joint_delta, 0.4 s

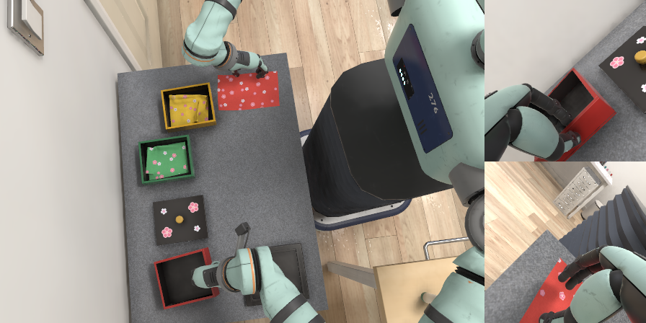R joints 45 57 -52 104 140 -127 -73, 345 -245 32, 0 1 -100, -99 16 0, 41, tips 13 12 105, 18 66 106, 3 66 106. L joints 67 63 -75 109 56 -74 101, 538 213 70, 0 0 -100, -100 -6 0, 0, tips 14 -35 103, 19 -46 104, 5 -47 104. Torso joints 212. Base. Camera 440 169 918, -3 -21 -98, -97 23 -2

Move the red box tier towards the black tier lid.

R500500500500500500500499t500499500i500501500m500500500 L500500500505501497501500t503480490i497517491m500507496 B500500500
